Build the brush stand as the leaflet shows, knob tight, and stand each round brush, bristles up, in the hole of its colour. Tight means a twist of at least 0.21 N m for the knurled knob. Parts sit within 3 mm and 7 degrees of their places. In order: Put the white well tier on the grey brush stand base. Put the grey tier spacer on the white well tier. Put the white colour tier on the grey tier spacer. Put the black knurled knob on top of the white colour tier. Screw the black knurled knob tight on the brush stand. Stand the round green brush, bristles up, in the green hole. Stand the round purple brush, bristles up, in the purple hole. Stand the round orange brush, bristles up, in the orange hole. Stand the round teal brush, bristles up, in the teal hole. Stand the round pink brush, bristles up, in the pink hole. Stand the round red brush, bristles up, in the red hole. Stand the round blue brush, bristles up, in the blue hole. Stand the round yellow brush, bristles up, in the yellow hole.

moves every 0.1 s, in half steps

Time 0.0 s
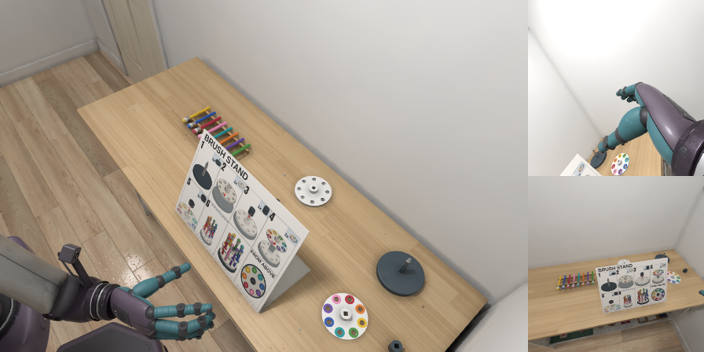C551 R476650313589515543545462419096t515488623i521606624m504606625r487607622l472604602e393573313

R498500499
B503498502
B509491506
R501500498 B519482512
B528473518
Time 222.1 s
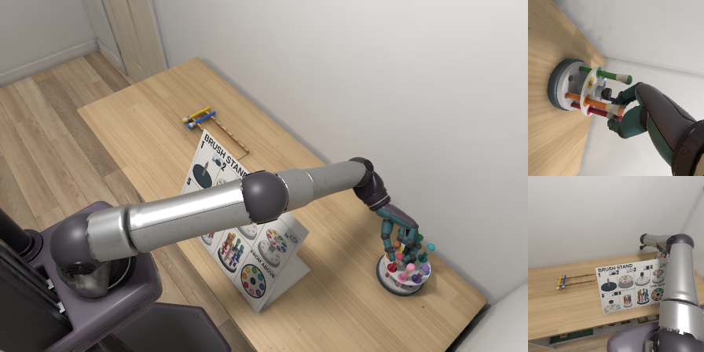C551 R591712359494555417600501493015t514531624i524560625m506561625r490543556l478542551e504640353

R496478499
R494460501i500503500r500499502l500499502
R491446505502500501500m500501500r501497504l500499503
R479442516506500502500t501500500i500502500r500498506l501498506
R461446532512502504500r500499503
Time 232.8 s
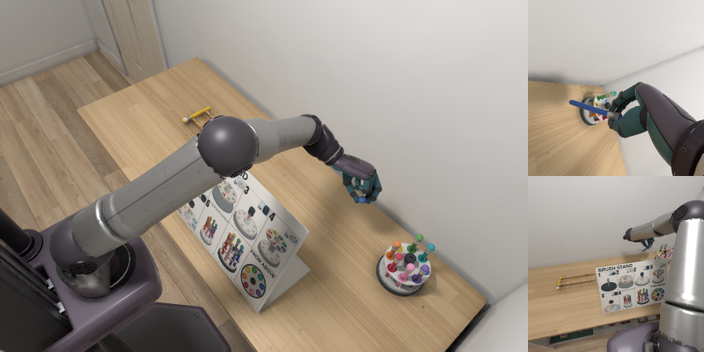C551 R572696390519584450596473491011t515534624i523559625m506560625r490543556l478542551e491609356

R626494389451484522500
R627494392453484523500
R627494394454484525500
R625496398457482524500
R614500407461482522500
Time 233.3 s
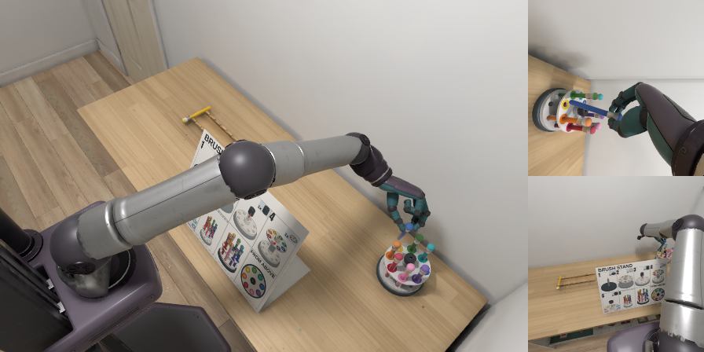C551 R597694368513568428599489508011t515534624i523559625m506560625r490543556l478542551e498621353

R598504417468484520500
R575508437475488515500
R550510458484492510500i499493498
R526510477491494505500
R510506490
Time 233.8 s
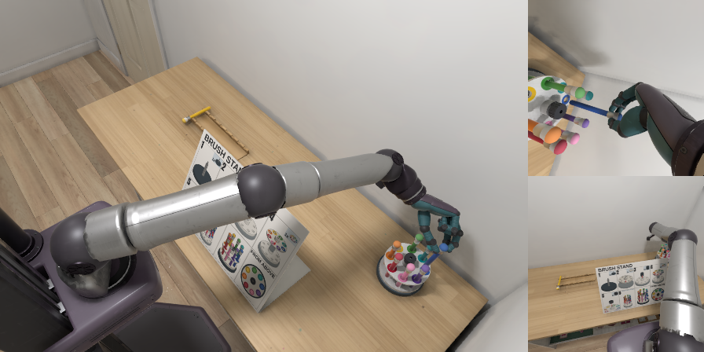C551 R611695356512557419599502516011t515534624i523559625m506560625r490543556l478542551e503635353

Rt501512496i500494498m499494497
R500500497t501509497i500495498m499495498
hold
Ri499496499m500495498
Rt501510497
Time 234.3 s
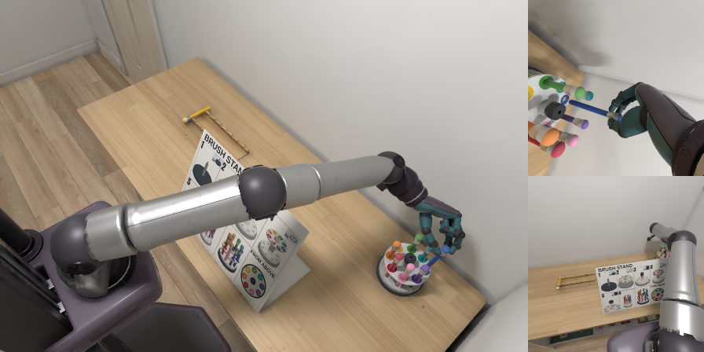C551 R612696355512556418599502517012t515533624i524559625m506560625r490543556l478542551e503636353

hold
hold
R495498503
hold
hold
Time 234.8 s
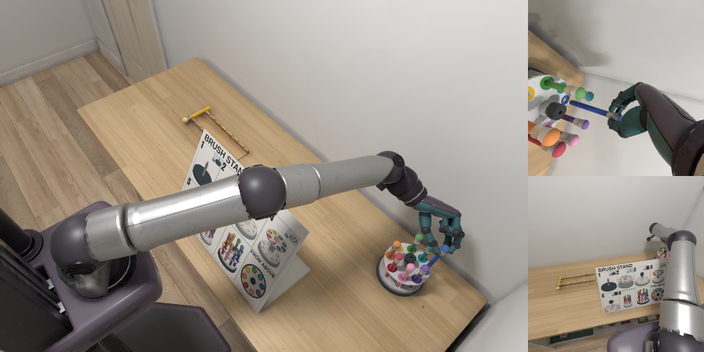C551 R612696356513556418599502517012t515533624i524559625m506560625r490543556l478542551e503636353

hold
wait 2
R498500499498504499500
R498502499497506500500
R499506502496506499500
R499508502497506500500
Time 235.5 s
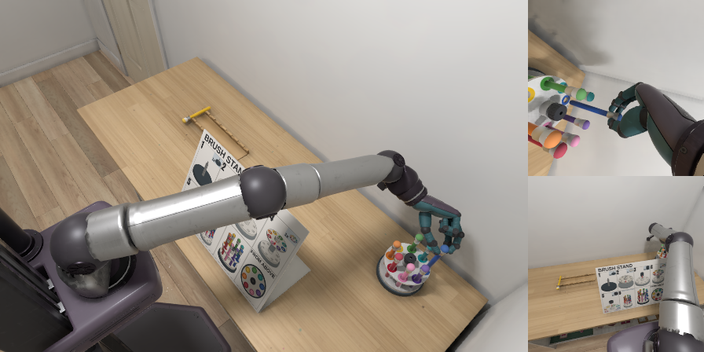C551 R612696356511555417599502514012t515533624i524559625m506560625r490543556l478542551e503638355

R499510502
R497512500
R497512500
R497514497
R498514499
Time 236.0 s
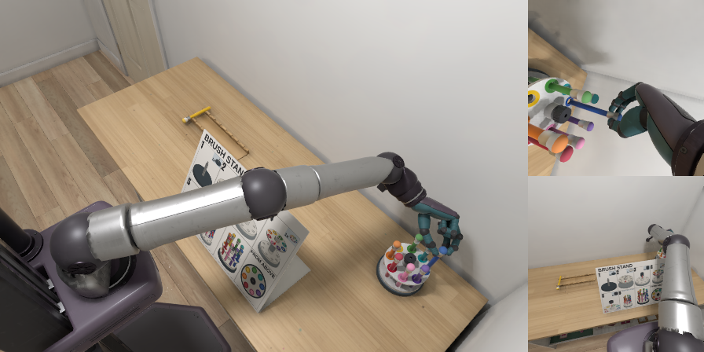C551 R612699356509555417599503513012t515533624i524559625m506560625r490543556l478542551e503641356

R497514497
R497514500
R496514499
R496514499
R496514499
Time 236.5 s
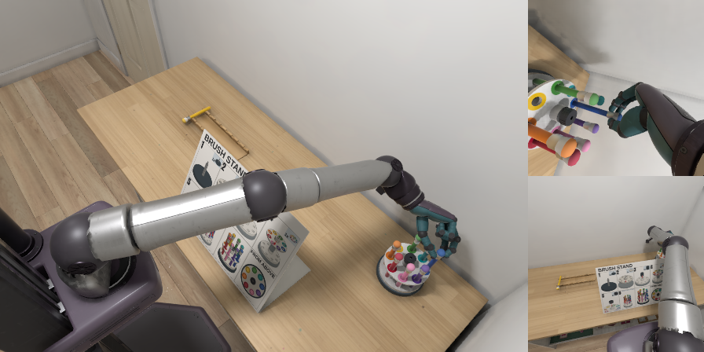C551 R612702356509555417599502513012t515533624i524559625m506560625r490543556l478542551e504643356

R497514497
R498514499
R498514499
R497514500
R496514499
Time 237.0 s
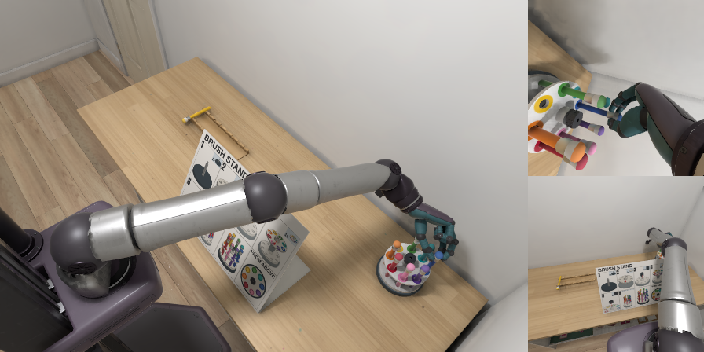C551 R612705356509555417599503513012t515533624i524559625m506560625r490543556l478542551e504645357

R496514499
R496514499
R497514497
R498514499
R498514499
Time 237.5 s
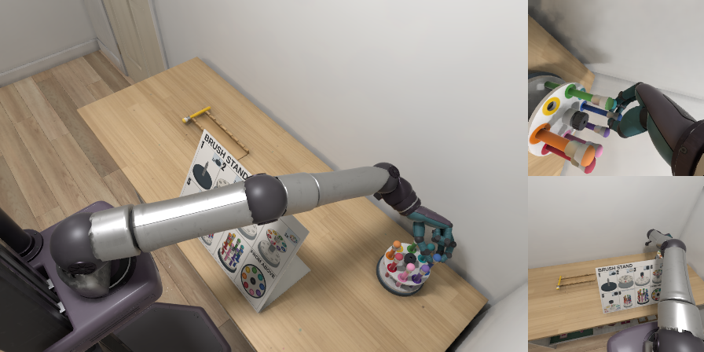C551 R612709356509555417599503513012t515533624i524559625m506560625r490543556l478542551e504647357

R497514500
R496512499
R496514499
R496514499
R496512499
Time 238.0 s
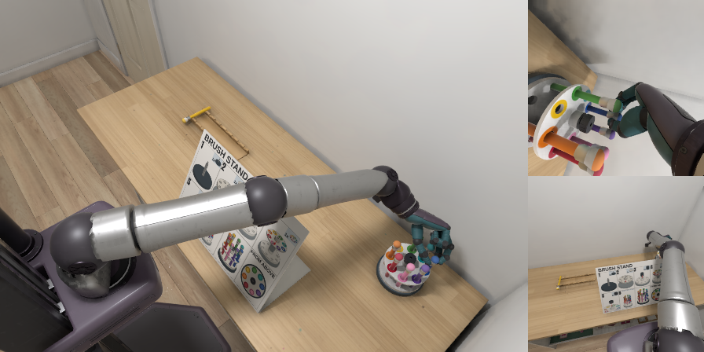C551 R612712356509555417599503513012t515533624i524559625m506560625r490543556l478542551e504649357

R497508500
hold
R498502499
hold
hold
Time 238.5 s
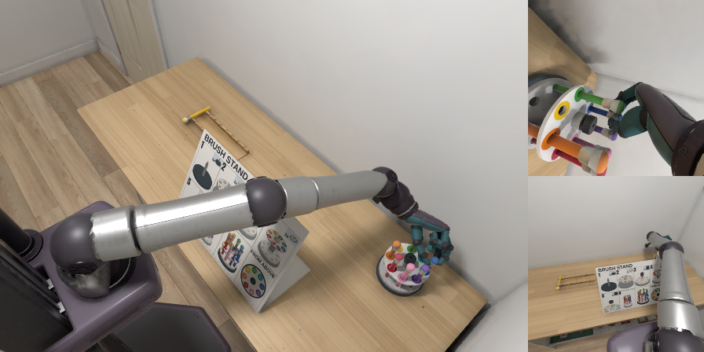C551 R612712356509555417599502513012t515533624i524559625m506560625r490543556l478542551e504650358

Ri499494498
Rt501512497m500494498
Rt501510497i499495498m500495498
R496498499t500503499i500499499m500498499
Rt500499500i500501500m500501500
Rt500497500i500504500m500504500
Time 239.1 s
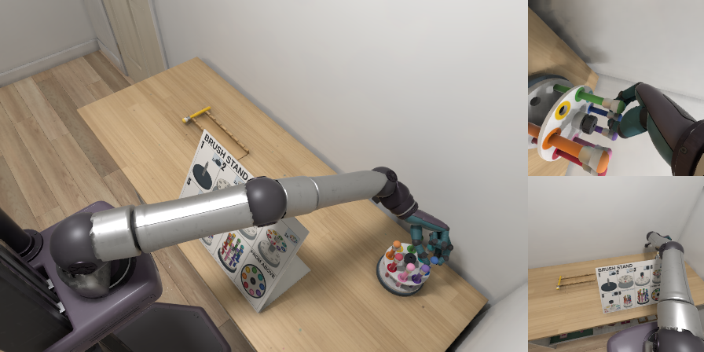C551 R611713356509555417599503513014t514532624i524560625m506561625r490543556l478542551e504650358

R497496497
R498488499
R498476499i500503500r500498503l500500502
R498458499r500498506l501498505
R496440499m500500501r500499505l500499503
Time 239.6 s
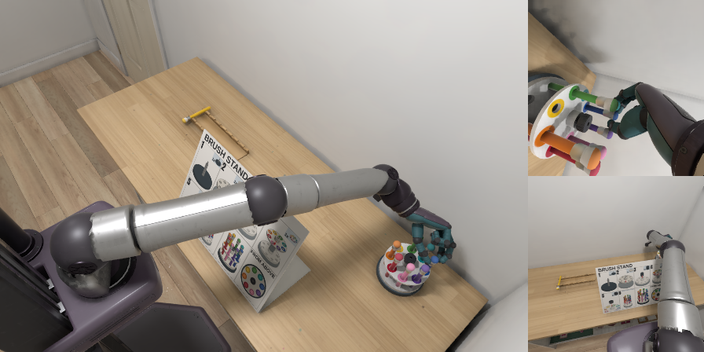C551 R612709356509555417599502513020t514530624i524565625m506564625r490541560l479541554e504648357

R493424502t501499501m500501501r500500503l500498505
R485416509502502501500r500500502l500499504
R468426523504506501500r500500502l501499503
R450444539507510503500r500500502
R425472563512514504500r500500502l500500501
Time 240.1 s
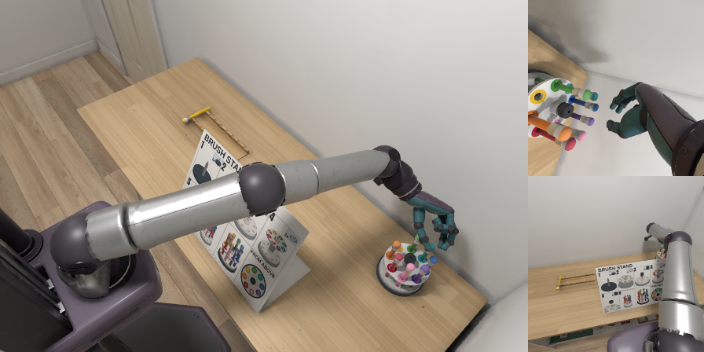C551 R607696360506557418599503510021t515529625i524565625m506565625r490541564l479539559e502637356

R404494580516518505500r500500502l500500501
R387512594519520505500r500500502
R378520599523520503500
R371524604524522502500
R370524603526522500500
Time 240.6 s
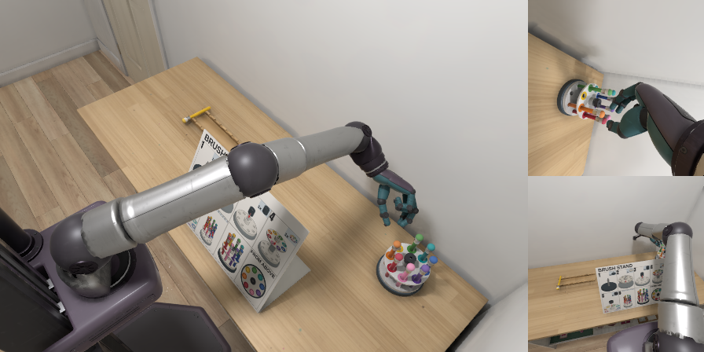C551 R586699378496568426600504498021t515529625i524565625m506565625r490541566l479539560e499627360

R369524605525522497500
R369524605527522496500
R367524606528522494500
R367522606529520493500
R369522605528520491500
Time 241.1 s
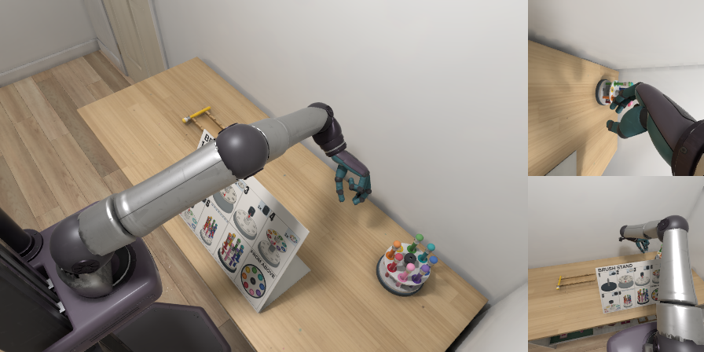C551 R561704400490580441599502485021t515529625i524565625m506565625r490541566l479539560e494621365

R369522605529520490500
R369522605529520490500
R368522602530520491500
R368520602532520490500
R367520600532520490500
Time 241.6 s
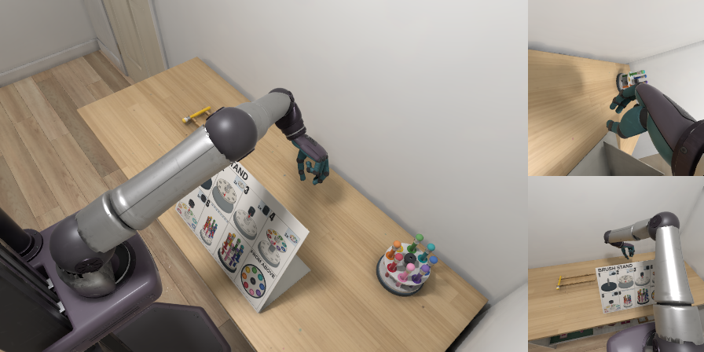C551 R536709421489591459596499472021t515529625i524565625m506565625r490541566l479539560e490618373

R367520600532520490500
R367522600532520490500
R368522602532520490500
R367522600533520491500
R367522600534520489500
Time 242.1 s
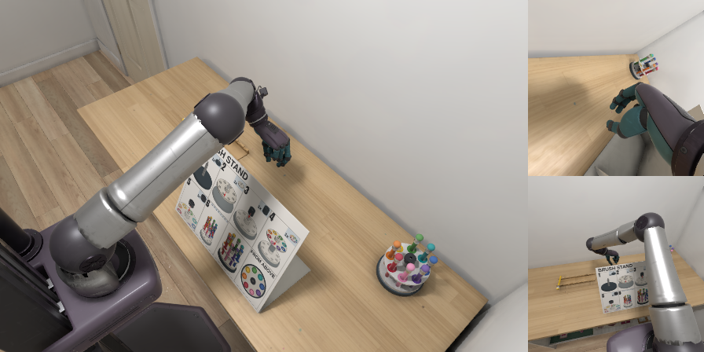C551 R511714442493598480592499460021t515529625i524565625m506565625r490541566l479539560e484618383

R367520600534520489500
R367520600534522489500
R367522600536522491500
R367522600538522492500
R368522599538522492500
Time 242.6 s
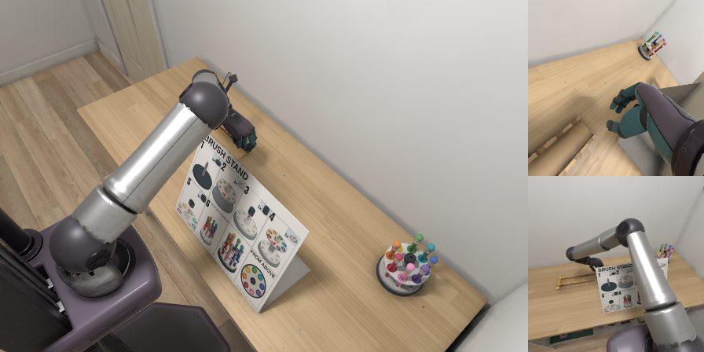C551 R486718463499600504585503447021t515529625i524565625m506565625r490541566l479539560e475622396

R368522599538522492500
R367522600538522492500
R367522600538524492500
R365522599538524495500
R365524599539526496500
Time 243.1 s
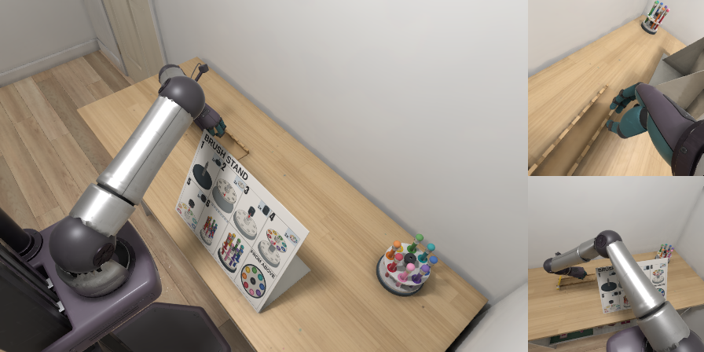C551 R462723484507596527576513437021t515529625i524565625m506565625r490541566l479539560e461629410

R366524598539526496500
R369526597538528497500
R373526596538528497500
R389528585534526499500
R406528571531522500500
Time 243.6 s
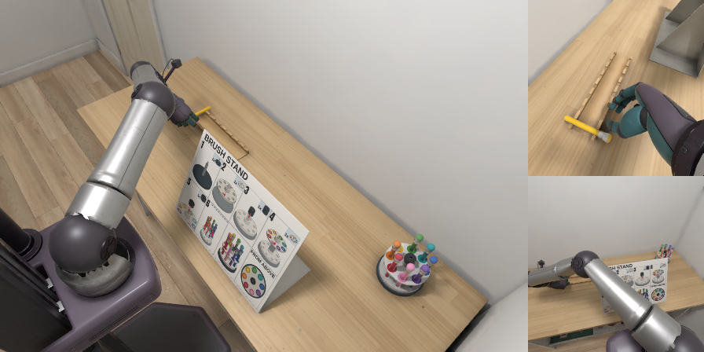C551 R438728504516587547564528428021t515529625i524565625m506565625r490541566l479539560e441641421

R436526551523516500500
R459522531516510500500
R479514516
R491506505504502501500
hold
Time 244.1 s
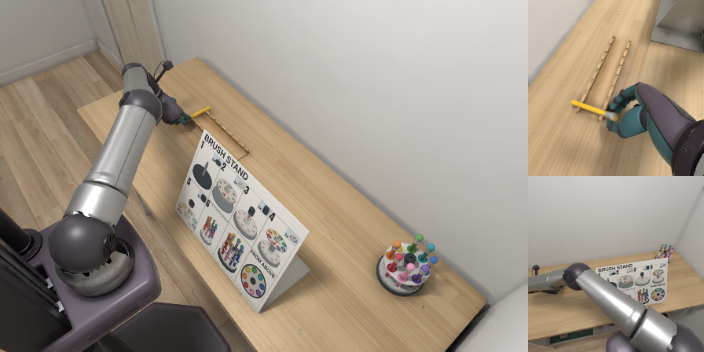C551 R431731510519582554560534427021t515529625i524565625m506565625r490541566l479539560e431649424

hold
R500498497
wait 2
R503504497
R506512499
R509524502
R510532503
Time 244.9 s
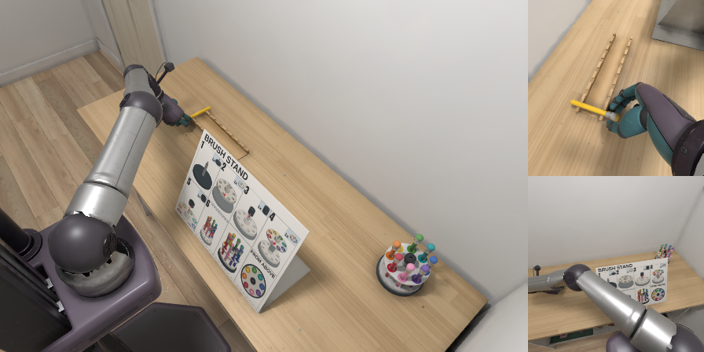C551 R432734511518582554560534427021t515529625i524565625m506565625r490541566l479539560e431651424

R509532502
R507526501
R506514499
hold
hold
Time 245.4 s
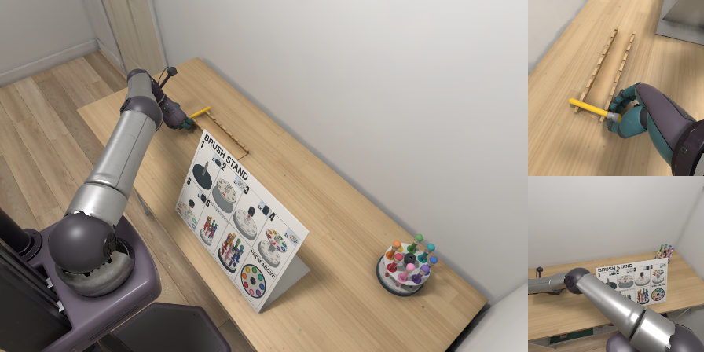C551 R433738511518582554560534427021t515529625i524565625m506565625r490541566l479539560e430655425

R500500497500502500500
hold
hold
hold
Rt500507500i500496501m500495500
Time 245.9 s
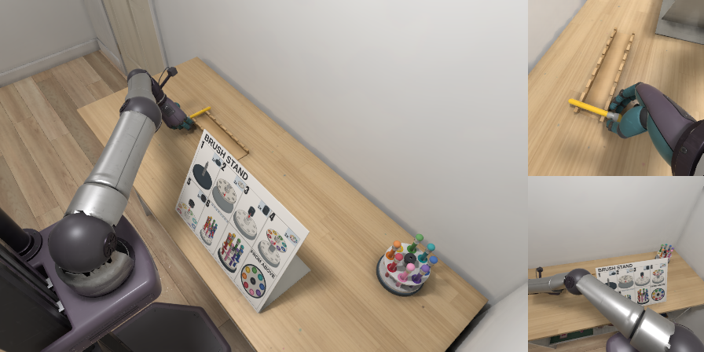C551 R433738511519582553559534427021t515529625i524565625m506565626r490541566l479539560e429655425

hold
Rt500507500i500495500m500494500
Rt500501499i500493499m500499499
Rt500504499i500497500m500498499
Rt500511497i499497499m500496498r500500499l500500499
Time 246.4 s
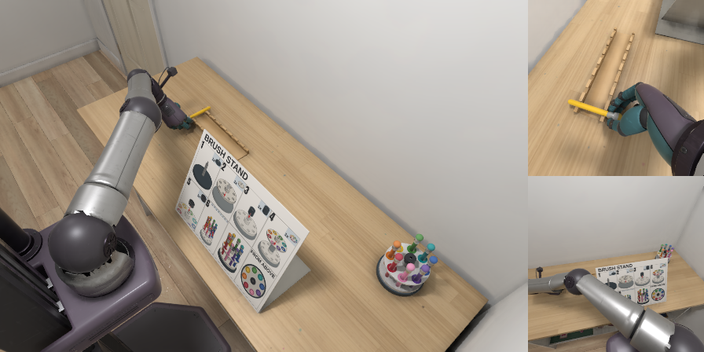C551 R433738511519582553559534427013t515532625i524560626m506561625r490541566l479539560e429655425

Rt501518495i499495498m500493498r500500497l500500497
Rt502521492i498491496m500491496l501500497
R501496496t502520493r500500497
R501492496m499490496r500500497l501501498
R501484496l501500498
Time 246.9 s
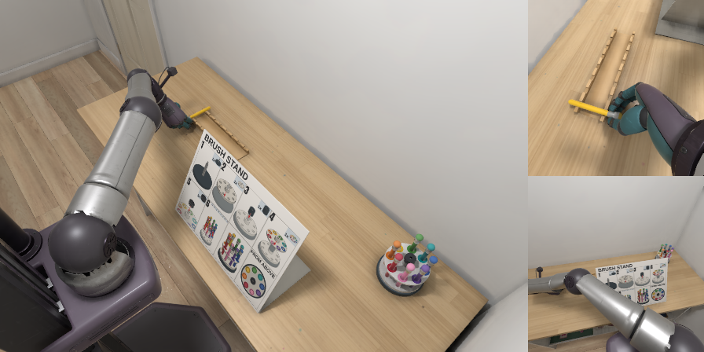C551 R433738511519582553559534427011t515535625i524560625m506560626r490541561l479540556e429655425

R504470495m499491496r500500497l500500498
R508454491l500500498
R525442479499498504500r499500497l500500498
R546436463497498507500
R575442440493496512500r500501498l500501498
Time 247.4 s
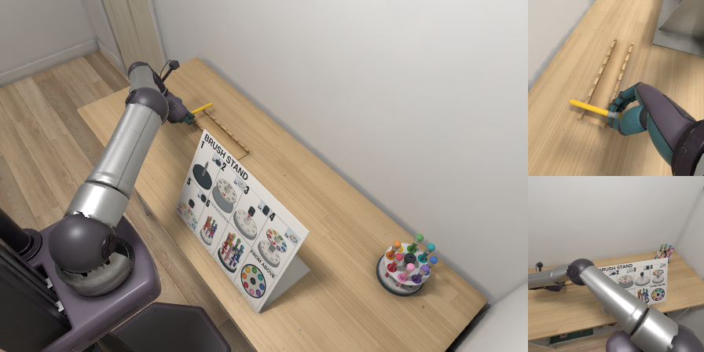C551 R437729508517583553559535427010t515535625i524560625m506560625r490540558l479540553e435647423

R600450421490494515500
R620460407487490516500
R631466395485486516500r499501499l500501499
R635470391483480515500
R638472388481476513500
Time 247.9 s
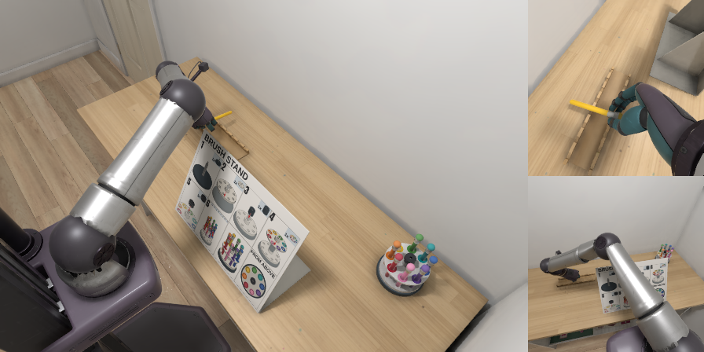C551 R460722490504589546562534429010t515535625i524560625m506560625r490542556l478541551e461632411

R638472388481474510500r500502499
R639470389478472508500
R639470389477468507500
R639470389476466504500
R636472389475464503500
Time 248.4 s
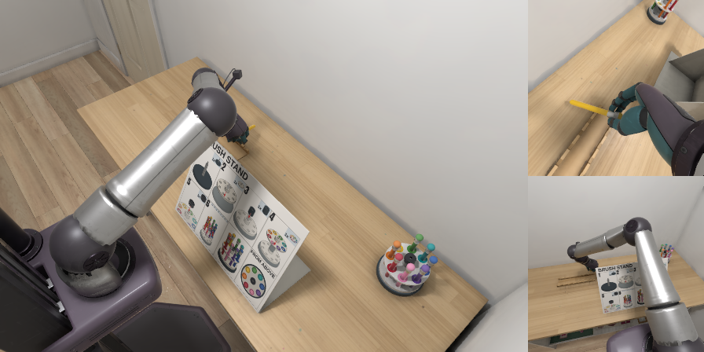C551 R486717469491594533573528438010t515535625i524560625m506560625r490543555l478541551e479622391

R635472388473462501500
R635470391473460499500
R635470391471460497500
R635470391470458496500
R634470390468458495500
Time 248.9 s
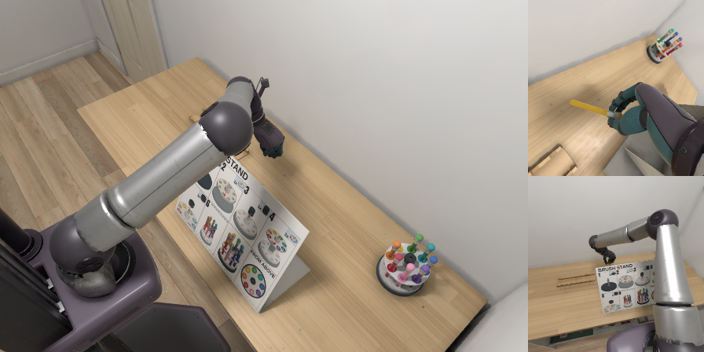C551 R512712447486598512588518456010t515535625i524560625m506560625r490543555l478541551e488616374

R634470390467456493500
R634470390467456493500
R632470391465456492500
R632470391464456491500
R630470391462454490500
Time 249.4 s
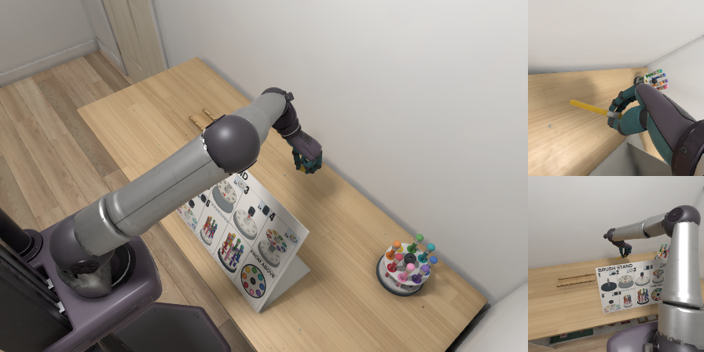C551 R537707425490598485598507480010t515535625i524560625m506560625r490543555l478541551e491612361

R630470391460454488500
R628470390458454489500
R628470390456454487500
R628470390453456488500
R627470392453456488500e512508466
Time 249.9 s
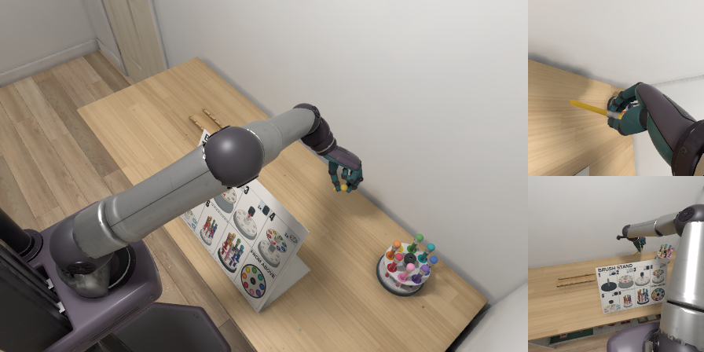C551 R563701403506590457599499510010t515535625i524560625m506560625r490543555l478541551e492611353

R627472392450458488500e514514470
R627474392449458487500e514518473
R625476393446460487500e515522481
R620478397446462487500e517526485
R607484409449468490500
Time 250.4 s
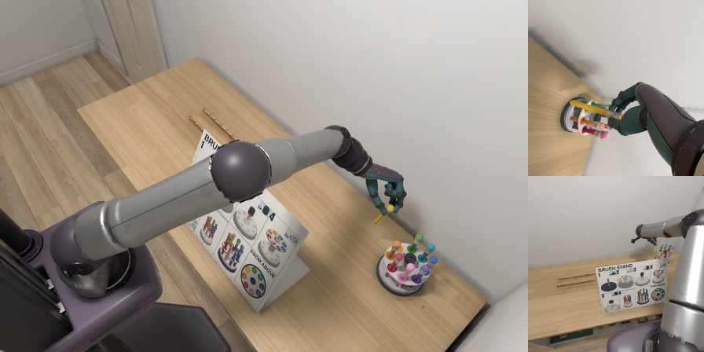C551 R588696382526570433593500536010t515535625i524560625m506560625r490543555l478541551e495614348

R589492423456474490500
R563502445468480492500
R539506465478488495500
R521506481488492496500
hold
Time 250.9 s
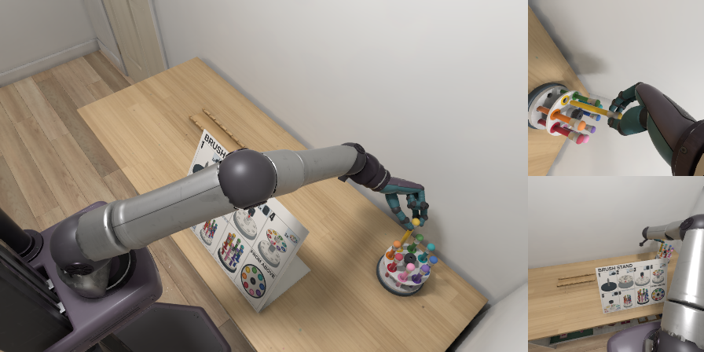C551 R599696373536556425589505546010t515535625i524560625m506560625r490543555l478541551e497618348

hold
hold
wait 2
R496498499502504501500
R494498501502508501500
R494500501502512501500
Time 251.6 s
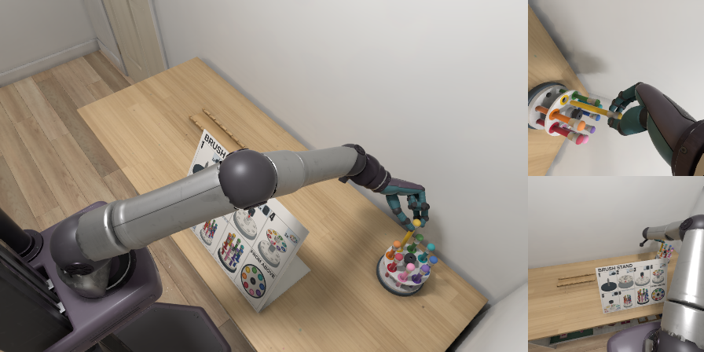C551 R599696372535555425589504545010t515535625i524560625m506560625r490543555l478541551e498619348

R494502501503514500500
R496506499503512500500
R496510499
R497512500
R497514500
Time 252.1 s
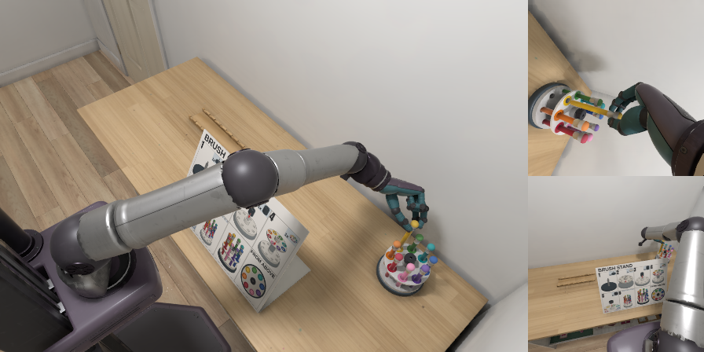C551 R598697372530557423592504539010t515535625i524560625m506560625r490543555l478541551e498621350

R497512500
R498514499
R498514499
R497514497
R496514499
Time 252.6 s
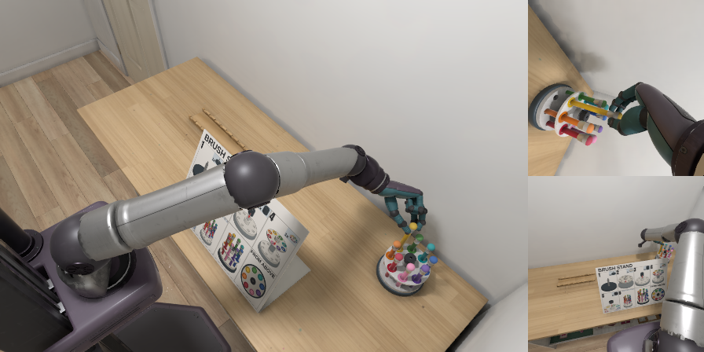C551 R598700372530556423592504539010t515535625i524560625m506560625r490543555l478541551e499623350

R496514499
R497514500
R498514499
R498514499
R497514497
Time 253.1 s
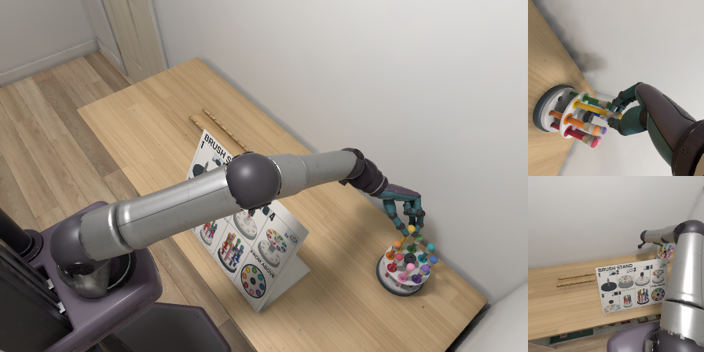C551 R598703373530556423592504539010t515535625i524560625m506560625r490543555l478541551e499624351

R497514497
R496514499
R497514500
R497514500
R498514499
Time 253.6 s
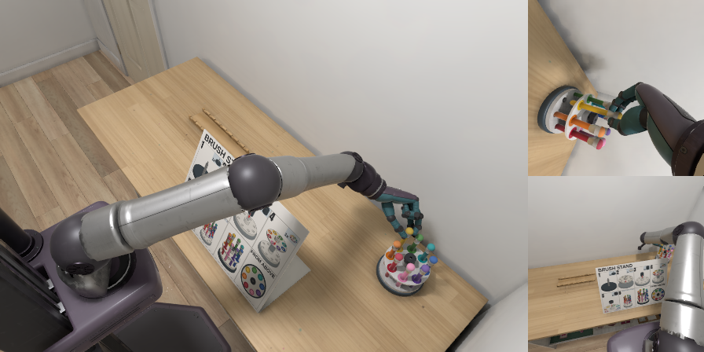C551 R598706373530556423592504539010t515535625i524560625m506560625r490543555l478541551e500626351

R498514499
R497514497
R496514499
R496514499
R497514500
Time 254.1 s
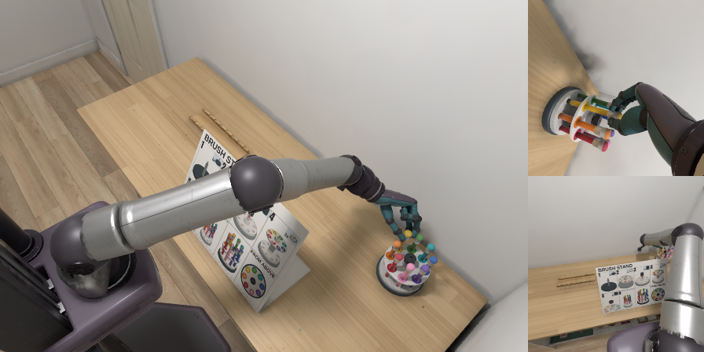C551 R598709372530556423592504539010t515535625i524560625m506560625r490543555l478541551e501628352

R497514500
R497514500
R497512500
R498508499
hold
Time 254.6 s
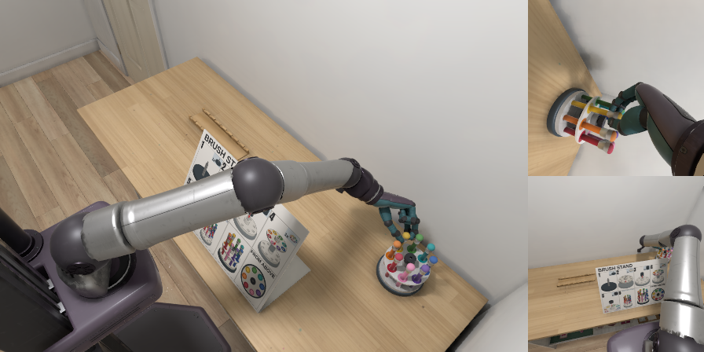C551 R598712373530556423592504539010t515535625i524560625m506560625r490543555l478541551e501629352

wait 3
Rt503515495i499493498m500494498
R497498497t501505498i500498499m500498499
Rt500499500i500501500m500501500
R497496500t500497500i500503500m500503500
R495492506t500495500i500505500m500505500
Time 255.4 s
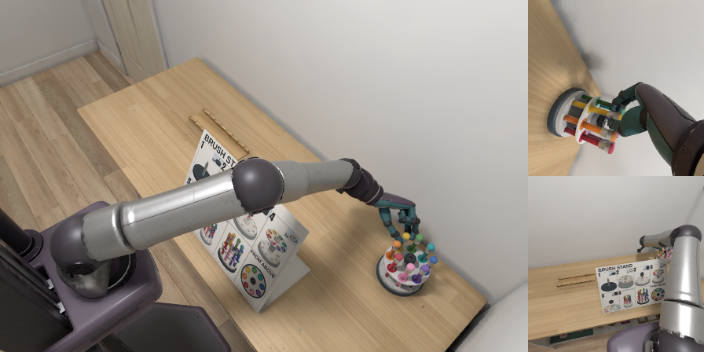C551 R598712372530556423592504539016t515532625i524563625m506562626r490543555l478541551e501629352

R493486515t500494500i500505500m500505500r500498504l500499504
R487474528504496498500t500497500i500502500m500502500l500499503
R484464541508490494500r500498507l501498505
R485452547518478484500i500499500m500499500r500499504l500500503
R488446550529464477500r500500504l500500503e482438462
